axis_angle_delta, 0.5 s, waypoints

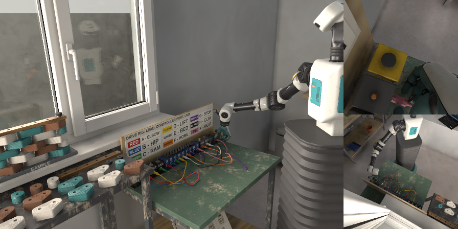R 408 -572 30, 54 16 -82, -64 -56 -53, 12, tips 17 28 106, 18 66 107, 6 44 73, -10 40 65, -22 39 57. Base. Camera 670 1159 783, 2 -95 -30, -100 -1 -4

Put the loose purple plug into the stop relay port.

position: -2.6 2.3 2.9; rotation: 0.67 -0.22 -0.71 13.2; gripper: 1.2; thumb: 0.0 0.0 0.0; index: 0.0 0.0 0.0; middle: 0.0 0.0 0.0; ring: 0.0 0.0 0.1; little: 0.1 0.0 0.3
